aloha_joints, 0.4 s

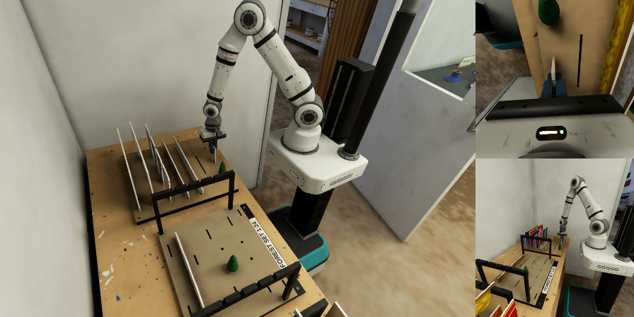R joints 38 34 132 -1 14 -125, 364 -235 66, 0 0 -100, 100 -4 0, 4. Torso joints 580. Base. Camera 776 647 816, -41 -66 -63, -87 49 6
[0.657, 0.599, 2.295, -0.011, 0.248, -2.174, 0.04, 0.580, 0.000, 0.000, 0.000]

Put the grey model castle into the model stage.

[0.603, 0.419, 2.305, -0.006, 0.419, -2.125, 0.00, 0.580, 0.000, 0.000, 0.000]
